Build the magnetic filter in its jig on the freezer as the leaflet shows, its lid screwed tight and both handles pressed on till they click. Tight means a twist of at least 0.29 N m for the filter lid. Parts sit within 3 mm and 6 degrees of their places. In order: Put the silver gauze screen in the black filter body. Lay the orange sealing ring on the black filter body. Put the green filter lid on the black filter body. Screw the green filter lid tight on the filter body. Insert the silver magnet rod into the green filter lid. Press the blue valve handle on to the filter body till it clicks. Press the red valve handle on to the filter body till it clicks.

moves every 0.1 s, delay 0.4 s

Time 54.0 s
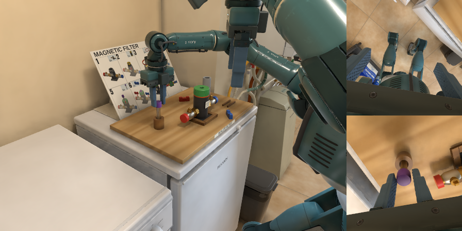C528 R486593449500600500578500563024e557544474 L532541371499600500514500599110e545522305

R500486501
R500475499
R500467499
R501468499
R504473501501498500500
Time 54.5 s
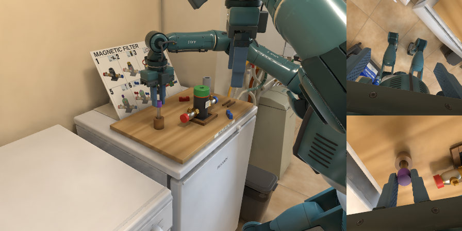C528 R486591449500600500578500563023e557543473 L532542371499600500514500599110e545522305

R512476506501492500500
R521476510500486500500
R530474515499481500500
R536473518500477500500
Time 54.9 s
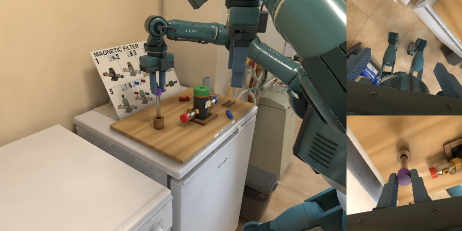C528 R486578449500600500577500563023e558538470 L532541371499600500514500599110e545522305

R539475520500475499500
R540478520500474499500e532491523
R541481520500473500500e538487520
R541483520500474500500e538491519
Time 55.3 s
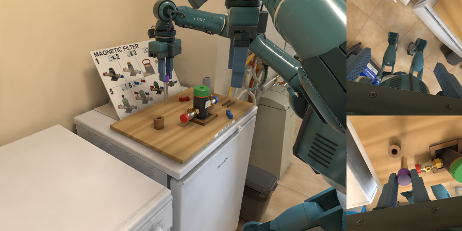C528 R497567454499600501560500580023e568534478 L532542371499600500514500599110e545522305

R537489518500477499500e531500518
R530496515500480499500e523506517
R519502510500487499500
R510505505500494499500
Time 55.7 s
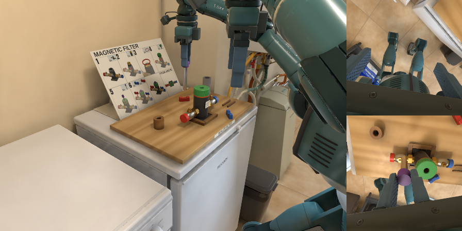C528 R515558463499600501524500597023e584530488 L532542371499600500514500599110e545522305

R503504502
R500502500500499500500
R500500500
hold
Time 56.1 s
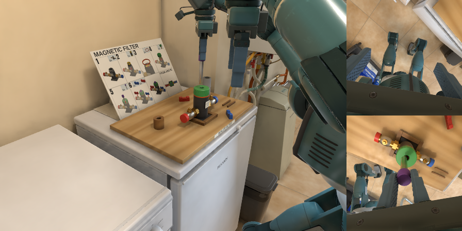C528 R526557468499600500499500600023e591533494 L532541371499600500514500599110e545522305

R500500500
R499502501
R498504502
R499505502
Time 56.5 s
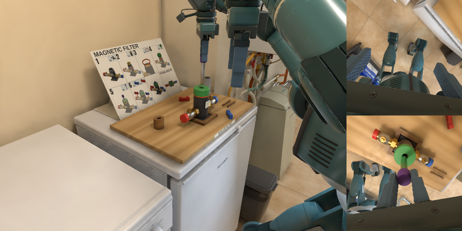C528 R527558468500600500497500600023e591533494 L532541371499600500514500599110e545522305

R500505501
R500505500
R500505500
R500505500
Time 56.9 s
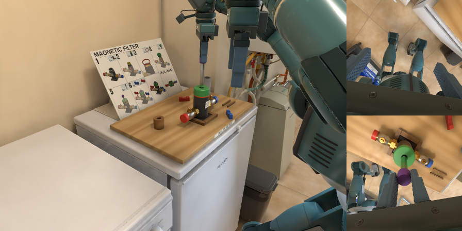C528 R526559469499600500498500600023e591534495 L532541371499600500514500599110e545522305

R500504500
R500502500
hold
hold
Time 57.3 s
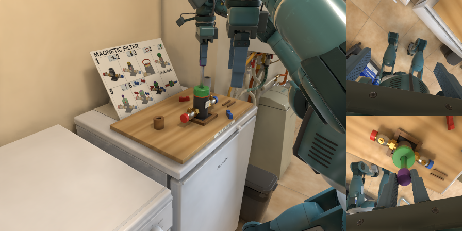C528 R526562469500600500498500600023e591535496 L532541371499600500514500599110e545522305

R500505500
R500512500
R500523500
R500532500
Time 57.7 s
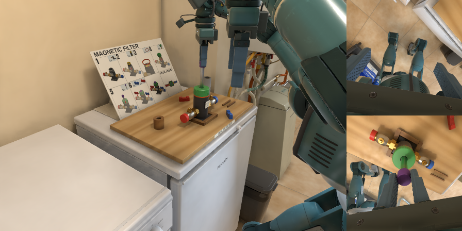C528 R526562469500600500498500600023e591535496 L532541371499600500514500599110e545522305

R500534500
R500530500e504509506
R500521500
R500512500
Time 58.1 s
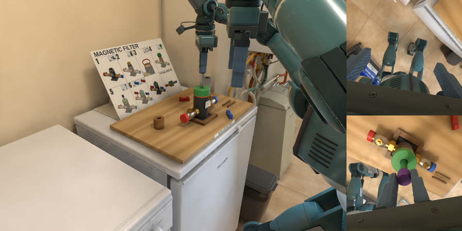C528 R526572469499600500498500600023e592540499 L532541371499600500514500599110e545522305

R501505500
hold
R500499500
hold
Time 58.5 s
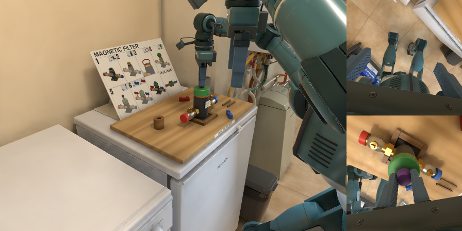C528 R526582469499600500497500600023e593543501 L532541371499600500514500599110e545522305

R500500500500500500514
R500500500500500500510
hold
hold
R500499500500500500507
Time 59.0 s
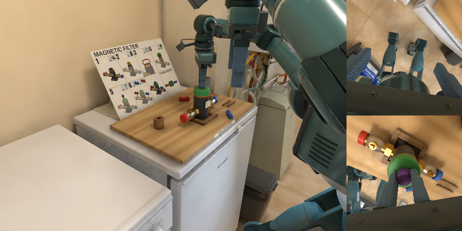C528 R526582469499600500498500600025e593543501 L532541371499600500514500599110e545522305

R500494500
R501488500500498500500
R507482500500490500500
R514480500500480500500
R521488501500469500500
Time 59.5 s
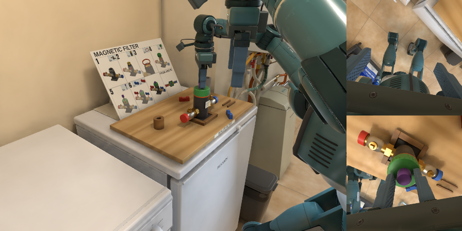C528 R526582469499600500498500600038e593543501 L532541371499600500514500599110e545522305

R525500501500461500500
R527511502499458500503e519516512
R529518502500458499500e521519512
R529523501500458499496e521523512
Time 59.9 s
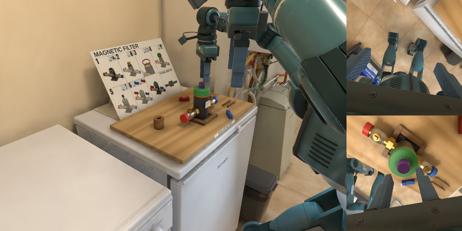C528 R531574469499600500476500597040e596543502 L532541371499600500514500599110e545522305

R528527501500457499500e522527512
R527534501500458500500e523529510
R526538500499462500500e524531508
R521538501499470499500e521526505
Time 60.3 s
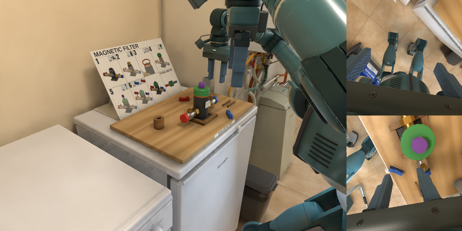C528 R544580469499600500423500563042e605552507 L532542371499600500514500599110e545522305

R514534502500478499500
R507525502500488500500
R503517501500495500500
R501508501
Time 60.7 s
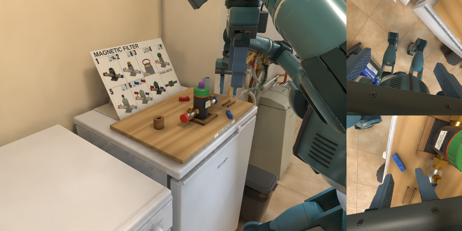C528 R556595470500600499400500508038e616565511 L532542371499600500514500599110e545522305

R500502500
hold
hold
R498503500
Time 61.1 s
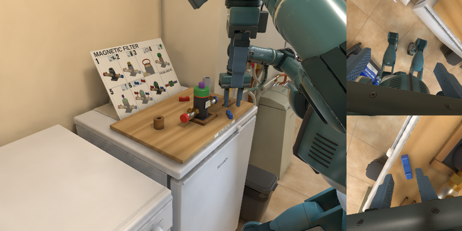C528 R559605471500600499400500491038e619569511 L532541371499600500514500599110e545522305

R496508501
R496515501
R498520500
R499516499
R499510499500500500468
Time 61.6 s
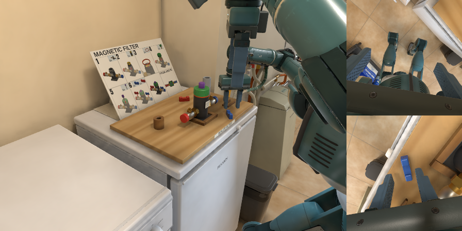C528 R558607471500600499400500492038e619569511 L532541371499600500514500599110e545522305

R499505500
R500503500
hold
hold
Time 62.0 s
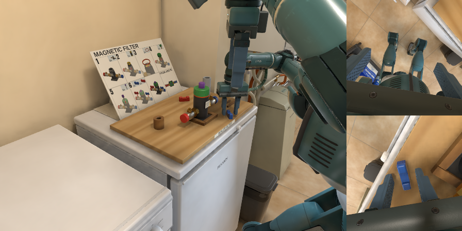C528 R557614471501600499400501492033e619570511 L532541371499600500514500599110e545522305

hold
R500495500
R499488501
R497478502500503500500
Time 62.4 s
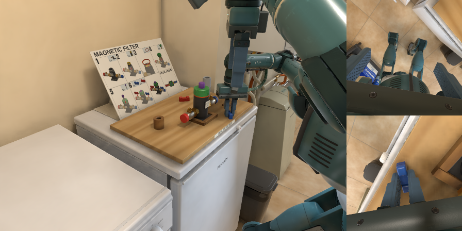C528 R557615471501600499400500492014e619571511 L532541371499600500514500599110e545522305

R494470504500507500500
R487466508500515500500
R479466514500523500500
R474473519500530500500e484479496
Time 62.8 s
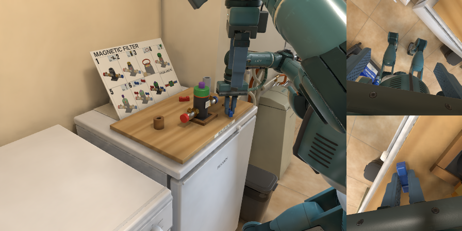C528 R557609471500600499400500493014e618569511 L532541371499600500514500599110e545522305

R473482521501534500500e485482496
R476490520501531500500
R481499516500524500500
R488504510500516501500
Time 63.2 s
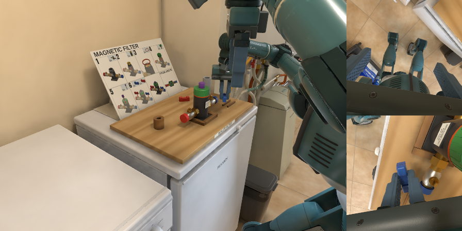C528 R548595477501600498404501526014e612562510 L532541371499600500514500599110e545522305

R494506505501509501500
hold
R499501500
hold
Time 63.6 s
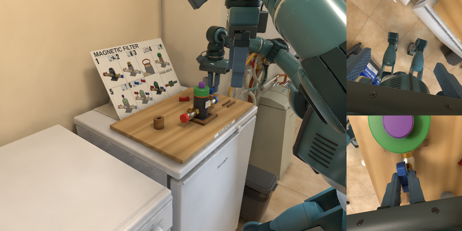C528 R539594484500600499420501560014e607559509 L532542371499600500514500599110e545522305

R500500500
hold
R501502500
R501504500
R500505500
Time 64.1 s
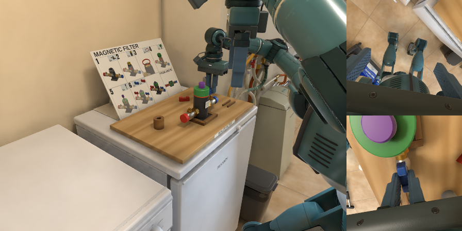C528 R539595484500600500422500563014e607559509 L532541371499600500514500599110e545522305

R500505500
R500505500
R500506500
R501506500
R501506501
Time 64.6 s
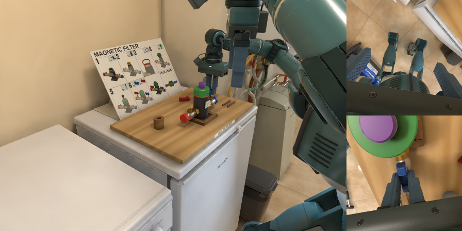C528 R539596484500600499422500563014e607560509 L532541371499600500514500599110e545522305

R500506501
R500506501
R500507501
R500501501500500500500
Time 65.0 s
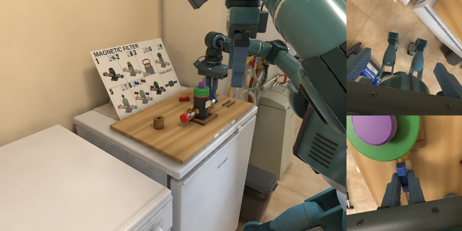C528 R539599484500600499422500563014e608561510 L532541371499600500514500599110e545522305

hold
hold
hold
hold
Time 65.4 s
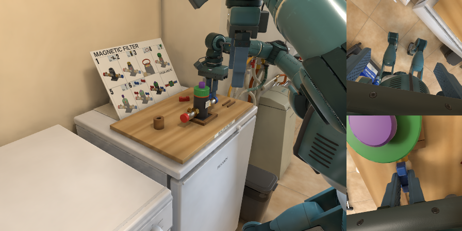C528 R539599484499600499422500563014e608561510 L532541371499600500514500599110e545522305

hold
hold
R500500501
R500499501
hold
hold
R500498500
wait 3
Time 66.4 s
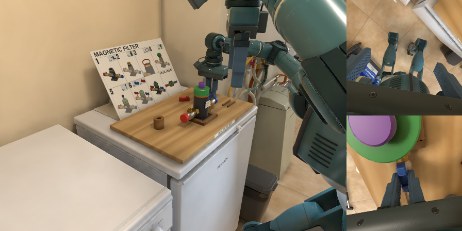C528 R539599484499600499422500563014e608561510 L532541371499600500514500599110e545522305

R500500500
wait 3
R500499500500500500515
R500498500500500500510
hold
hold
R500498500500500500507
R500492500
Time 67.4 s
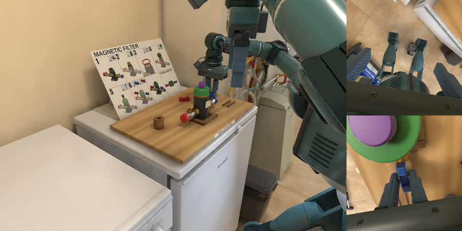C528 R539599484499600499422500563024e608561510 L532541371499600500514500599110e545522305

R500487500500501500500
R499483502500502500500
R494483507500505500500
R485489514500511499500
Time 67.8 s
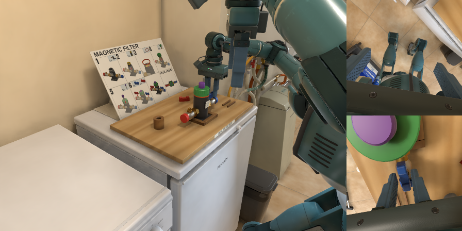C528 R539597484499600499422500563031e608560510 L532541371499600500514500599110e545522305

R476498522500518499507
R470506529500523500500
R466512534501526501500
R465516535501527500500e475492491
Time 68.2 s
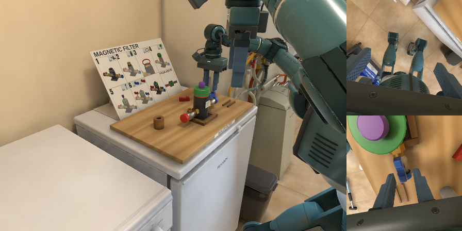C528 R536590487500600499428500570031e605557509 L532541371499600500514500599110e545522305

R468519532501525500500
R473521527501521501500
R481522521501516501500
R489519512501509501500
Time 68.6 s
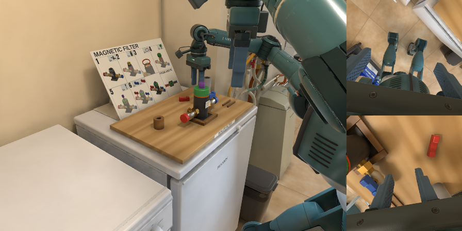C528 R521595501500600499459501591038e595554506 L532541371499600500514500599110e545522305

R495513505500503500500
R499506501500501500500
hold
hold
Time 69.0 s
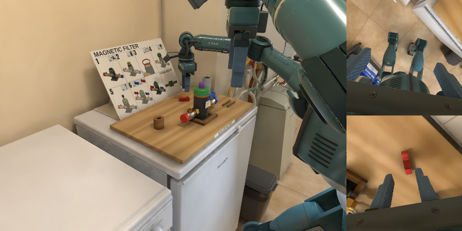C528 R512604510500600500482500598038e587556503 L532541371499600500514500599110e545522305

R500503501
R500509501
R501516500
R501520500
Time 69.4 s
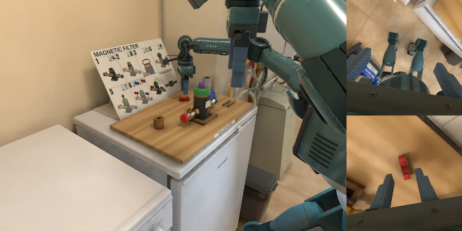C528 R512605511500600500483500599038e587556503 L532541371499600500514500599110e545522305

R500517500
R499510501500500500469
R500505501
R501502500
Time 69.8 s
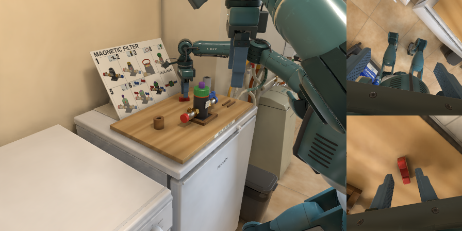C528 R512611511500600500483500599038e587558504 L532541371499600500514500599110e545522305

hold
hold
hold
R500494500
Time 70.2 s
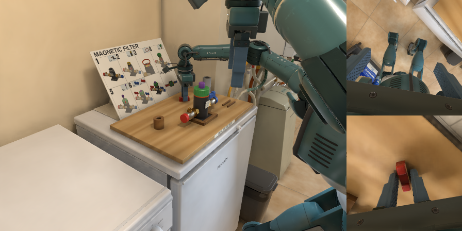C528 R512615511500600500483500599014e587559504 L532541371499600500514500599110e545522305

R500486499
R500475496500498500500
R500465491500496500500
R500459482500494500500
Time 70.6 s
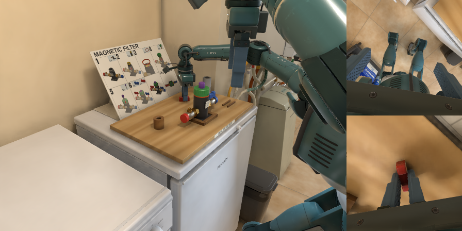C528 R512614511500600500483500599014e587559504 L532541371499600500514500599110e545522305

R500459474500491500500e498482494
R501462467500488500500e498482493
R502466461500486500500e497484493
R502472457500485500500e494485492
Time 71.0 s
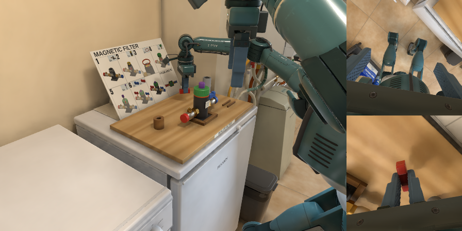C528 R512599507500600500478500597014e587555503 L532541371499600500514500599110e545522305

R502476454499484499500
R501481453499483499500
R499485453500483500500
R499491451500483500500
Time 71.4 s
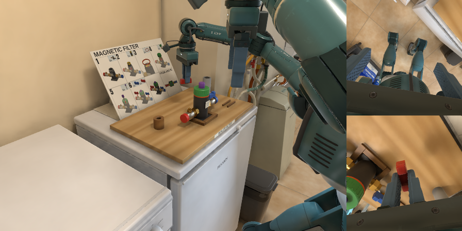C528 R513584490499600500458499591014e586547500 L532541371499600500514500599110e545522305

R500497449499482500500
R502509456499484500500e490495491
R503521465499488500500
R502530480499493500500
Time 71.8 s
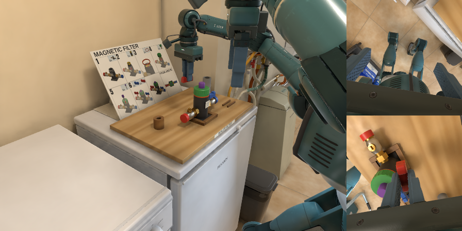C528 R513577468500600500436500577014e581543495 L532541371499600500514500599110e545522305

R500534494
R500527500
R501517501
R501508500
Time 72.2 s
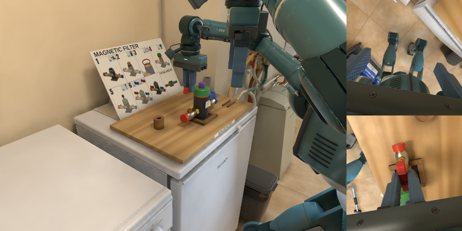C528 R514585453500600500422500563014e577543493 L532541371499600500514500599110e545522305

hold
hold
hold
R500501501
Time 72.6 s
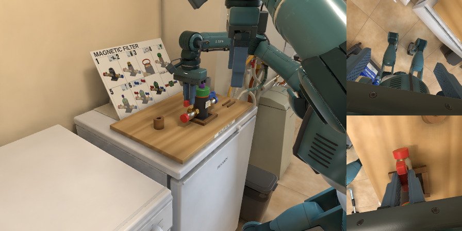C528 R515594453500600499422500563014e577547495 L532541371499600500514500599110e545522305

R501503502
R501505502
R501505502
R501505501
R501505501
R500505501
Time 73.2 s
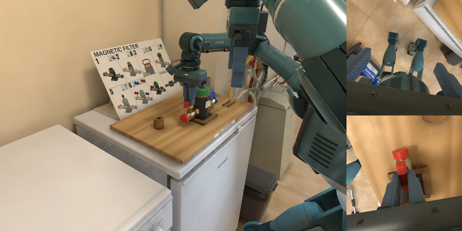C528 R515595453500600499422500563014e577547495 L532541371499600500514500599110e545522305

R500505500
R500505500
R499506501
R499505501
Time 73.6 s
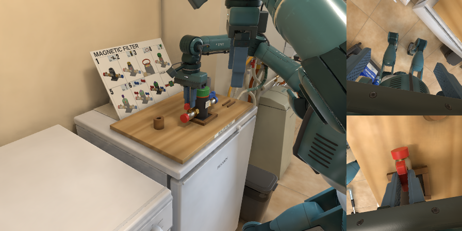C528 R515597454500600499422500563014e578548496 L532541371499600500514500599110e545522305

R500506501
R500507501
R500501501
hold
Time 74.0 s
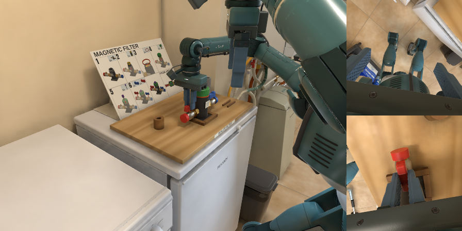C528 R515599454500600499422501563014e578549496 L532541371499600500514500599110e545522305

hold
hold
hold
hold
